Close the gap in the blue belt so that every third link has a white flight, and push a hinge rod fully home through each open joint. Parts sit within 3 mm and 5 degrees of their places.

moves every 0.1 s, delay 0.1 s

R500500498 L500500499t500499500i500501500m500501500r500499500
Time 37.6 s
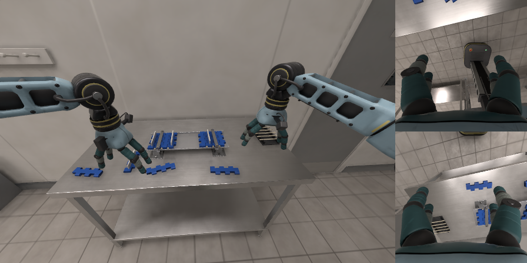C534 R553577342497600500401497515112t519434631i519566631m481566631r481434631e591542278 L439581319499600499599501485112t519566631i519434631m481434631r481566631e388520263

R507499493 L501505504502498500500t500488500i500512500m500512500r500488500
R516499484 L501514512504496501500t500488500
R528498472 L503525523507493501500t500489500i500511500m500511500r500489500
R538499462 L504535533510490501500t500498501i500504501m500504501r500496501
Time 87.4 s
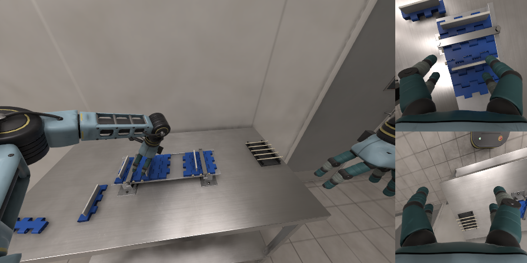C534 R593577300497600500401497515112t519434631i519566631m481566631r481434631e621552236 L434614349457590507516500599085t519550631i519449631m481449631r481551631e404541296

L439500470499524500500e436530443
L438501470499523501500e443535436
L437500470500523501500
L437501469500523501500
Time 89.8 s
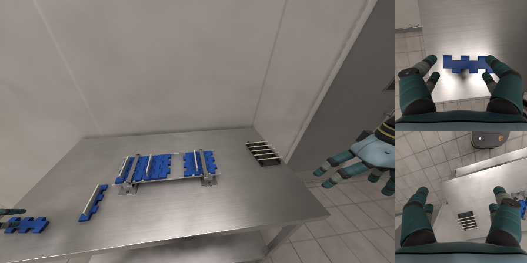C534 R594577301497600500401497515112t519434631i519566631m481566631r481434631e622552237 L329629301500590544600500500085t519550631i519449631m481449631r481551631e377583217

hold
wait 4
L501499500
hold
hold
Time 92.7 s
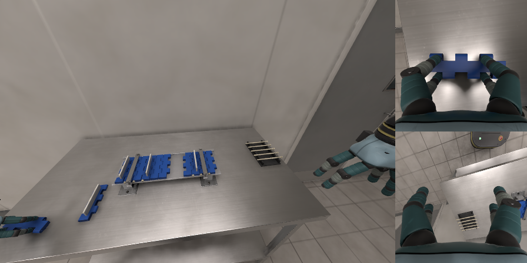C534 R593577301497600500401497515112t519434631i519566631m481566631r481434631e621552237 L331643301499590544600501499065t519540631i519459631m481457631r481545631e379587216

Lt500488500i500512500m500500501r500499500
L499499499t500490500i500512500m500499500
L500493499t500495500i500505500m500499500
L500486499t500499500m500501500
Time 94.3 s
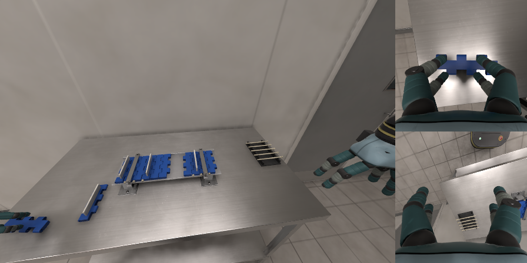C534 R594577301497600500401497515112t519434631i519566631m481566631r481434631e622551237 L332634301499590544600502499060t519539632i519462631m481462632r481538632e379585215

L499481495
L500489497
Li500498500m500498500
hold
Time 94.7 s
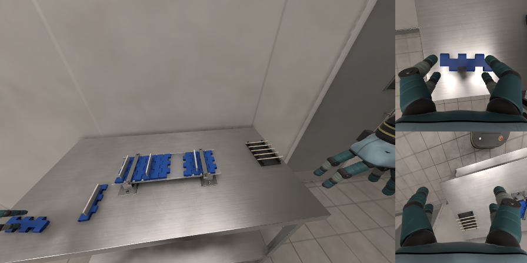C534 R593576301497600500401497515112t519434631i519566631m481566631r481434631e621551237 L331628300499590544600502499084t519550631i519450631m481450631r481550631e378583214

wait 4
L501512499
L502525498
L502532499500500499500
L502531501e502509504
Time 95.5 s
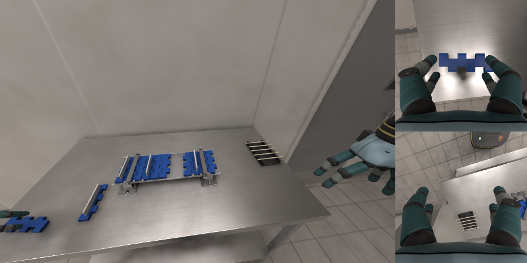C534 R593576301497600500401497515112t519434631i519566631m481566631r481434631e621551237 L331631300499590544600502499085t519550631i519450631m481450631r481550631e378584214

L501526504e501508507
L501520505e500507507
L500512504
L500506502
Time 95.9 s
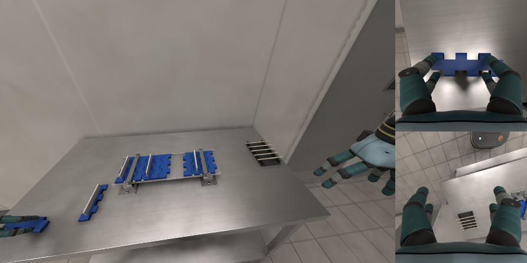C534 R593577301497600500401497515112t519434631i519566631m481566631r481434631e622552237 L332641301500590544600501499085t519551631i519450631m481450631r481550631e379587216

hold
hold
hold
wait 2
Lt500489500i500511500m500512500r500489500
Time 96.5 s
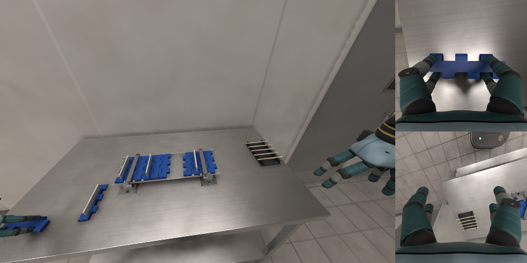C534 R593577301497600500401497515112t519434631i519566631m481566631r481434631e621551237 L332642302499590544600501499085t519551631i519450631m481449631r481550631e378587217

L500502500
Lt500490500i500511500m500512500r500489500
L500502499t500489500i500511500m500512500r500488500
Lt500489500i500512500m500501500r500498500
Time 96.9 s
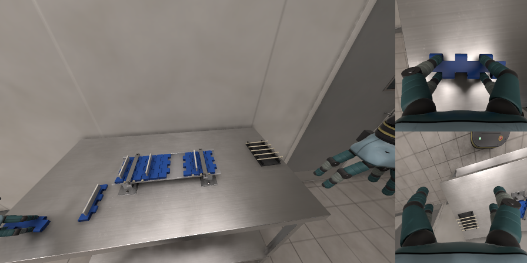C534 R593577301497600500401497515112t519434631i519566631m481566631r481434631e621551237 L331642302499590544600501499062t519539632i519460631m481456631r481544631e378587217

L500500499t500488499i500512499r500501500
L500494500t500500499i500501499m500504500r500496500
L500488500t500498499i500505499m500513500r500488500
L500482500t500494498i500513497m500522498r500478498
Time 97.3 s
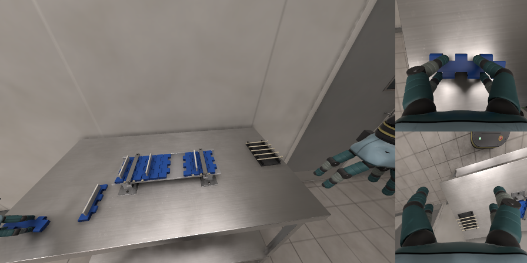C534 R593577301497600500401497515112t519434631i519566631m481566631r481434631e621551237 L332642302499590544600501499044t519530631i519470631m481457631r481544631e379586217

L501482499t500488497i500519495m500527496r500473496
L501487499
Lt500496499i500508498
Li500502500
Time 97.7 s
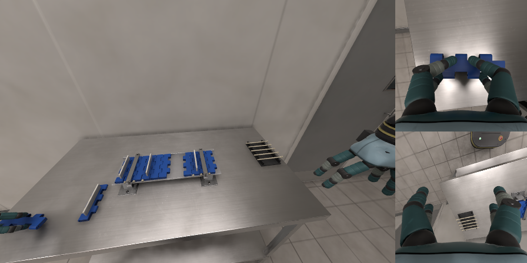C534 R593576301497600500401497515112t519434631i519566631m481566631r481434631e621551237 L332637302499590544600501500018t519520628i519485627m481458631r481542631e378585216

hold
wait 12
L504487500500501500500
L508474502500503500500e499497499
L518459507500506500500e498494500
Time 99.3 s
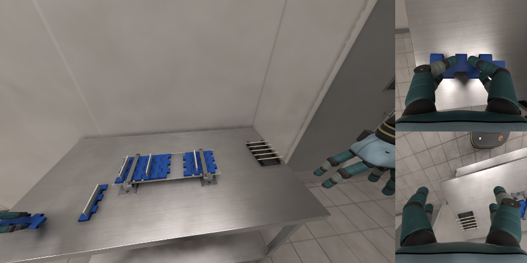C534 R594576301497600500401497515112t519434631i519566631m481566631r481434631e622551237 L332636302500590544600501499016t519519628i519487627m481458631r481542631e378584216

L527451512500508500500e497492502
L538449517500509500500e496490504
L546454521500510500500e495491506
L554466525500515500500e494493510
